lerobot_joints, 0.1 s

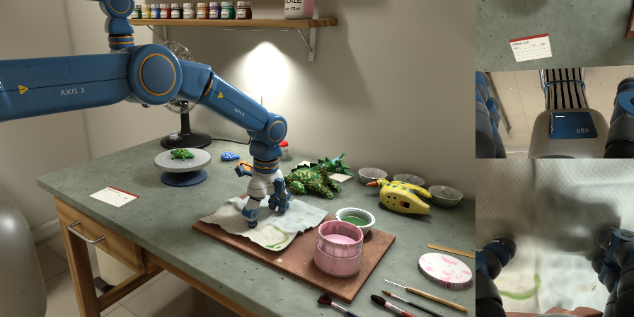R joints 6 79 -27 43 9 55 -12, 628 -297 35, 1 0 -100, 100 -6 1, 75, tips 0 -48 116, 15 49 117, -15 50 117. L joints -29 41 -16 86 -10 60 112, 514 51 298, 0 0 -100, 0 -100 0, 115, tips 0 72 116, 15 -71 117, -15 -71 117. Torso joints 252. Camera -23 -741 491, 72 59 -37, 63 -78 -1
{"right_j1.pos": 5.9, "right_j2.pos": 79.4, "right_j3.pos": -27.2, "right_j4.pos": 42.5, "right_j5.pos": 8.8, "right_j6.pos": 55.1, "right_j7.pos": -11.9, "right_grip.pos": 65, "right_thumb_x.pos": 0.0, "right_thumb_y.pos": -48.1, "right_thumb_z.pos": 116.0, "right_index_x.pos": 15.3, "right_index_y.pos": 49.2, "right_index_z.pos": 117.5, "right_middle_x.pos": -15.2, "right_middle_y.pos": 49.9, "right_middle_z.pos": 117.5, "left_j1.pos": -29.0, "left_j2.pos": 40.9, "left_j3.pos": -15.9, "left_j4.pos": 86.4, "left_j5.pos": -10.2, "left_j6.pos": 60.1, "left_j7.pos": 111.9, "left_grip.pos": 100, "left_thumb_x.pos": 0.0, "left_thumb_y.pos": 72.0, "left_thumb_z.pos": 115.6, "left_index_x.pos": 15.2, "left_index_y.pos": -70.7, "left_index_z.pos": 117.3, "left_middle_x.pos": -15.2, "left_middle_y.pos": -70.7, "left_middle_z.pos": 117.3, "t1.pos": 252.1}

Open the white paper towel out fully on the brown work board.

{"right_j1.pos": 6.0, "right_j2.pos": 79.4, "right_j3.pos": -27.1, "right_j4.pos": 43.4, "right_j5.pos": 8.9, "right_j6.pos": 54.1, "right_j7.pos": -12.1, "right_grip.pos": 74, "right_thumb_x.pos": 0.0, "right_thumb_y.pos": -57.1, "right_thumb_z.pos": 116.0, "right_index_x.pos": 15.3, "right_index_y.pos": 50.2, "right_index_z.pos": 117.5, "right_middle_x.pos": -15.2, "right_middle_y.pos": 52.5, "right_middle_z.pos": 117.4, "left_j1.pos": -29.1, "left_j2.pos": 40.9, "left_j3.pos": -15.9, "left_j4.pos": 86.3, "left_j5.pos": -10.2, "left_j6.pos": 60.1, "left_j7.pos": 111.9, "left_grip.pos": 100, "left_thumb_x.pos": 0.0, "left_thumb_y.pos": 72.0, "left_thumb_z.pos": 115.6, "left_index_x.pos": 15.2, "left_index_y.pos": -70.7, "left_index_z.pos": 117.3, "left_middle_x.pos": -15.2, "left_middle_y.pos": -70.7, "left_middle_z.pos": 117.3, "t1.pos": 252.0}
